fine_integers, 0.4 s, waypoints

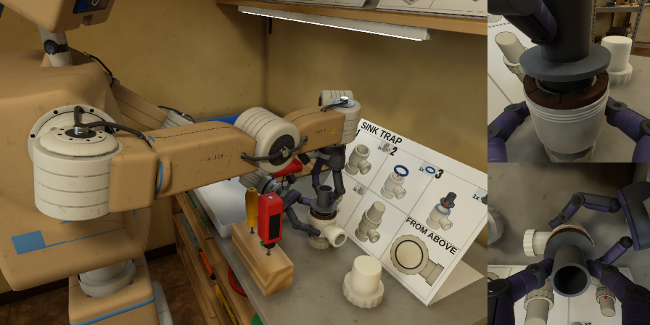R 538 -111 147, 0 0 -100, 0 100 0, 28, tips 0 -21 145, 0 23 146. L 539 -112 59, 45 -86 -26, -89 -46 0, 62, tips 0 39 145, 0 -40 147. Base. Camera 63 -688 624, 36 81 -47, 91 -41 -1
53832,-11080,14664,-5,-31414,8,2832,0,-2148,14507,0,2344,14588,53893,-11249,5928,17885,-10859,13689,6174,0,3873,14541,0,-3961,14653,0,0,0

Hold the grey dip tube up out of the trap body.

53847,-11213,16238,-25,-31399,10,1346,0,622,13216,0,-1788,12311,53891,-11251,5945,17885,-10848,13682,4700,0,736,13604,0,830,12859,15,-1,0
